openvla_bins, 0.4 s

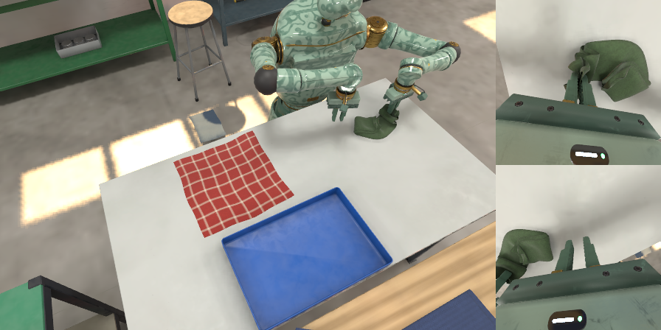R 360 -190 1198, 4 57 82, -100 1 4, 20. L 610 -235 1268, 6 56 83, -90 40 -20, 6. Base. Camera 992, -4 -57 -82

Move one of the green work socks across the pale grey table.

64 137 119 128 128 128 46 89 129 103 141 164 126 8 128 128 128
